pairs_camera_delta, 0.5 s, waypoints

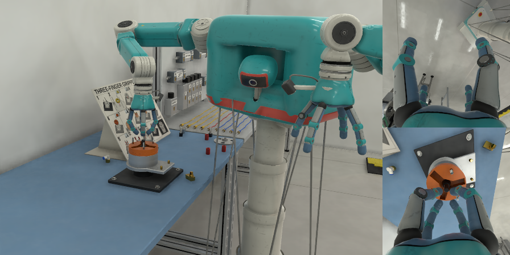R -163 12 1345, -3 97 23, 16 23 -96, 24, tips 0 -19 123, 18 0 123, 0 19 124, -19 0 123. L 275 26 814, -3 96 27, -69 -21 69, 126, tips 0 73 123, 73 0 123, 0 -73 123, -73 0 123. Base. Camera 536, 3 -96 -26

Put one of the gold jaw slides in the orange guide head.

R: position x=+0 y=+0 z=+0 grip=-1 thumb thumb_x=+0 thumb_y=-1 thumb_z=+0 index index_x=+0 index_y=+0 index_z=-1 middle middle_x=+0 middle_y=+0 middle_z=+0 ring ring_x=+1 ring_y=+0 ring_z=-1 | L: position x=+0 y=+0 z=+0 rotation rx=+0.0 ry=+0.0 rz=+0.1 | base forward=+0 left=+2 turn_left=-1.9
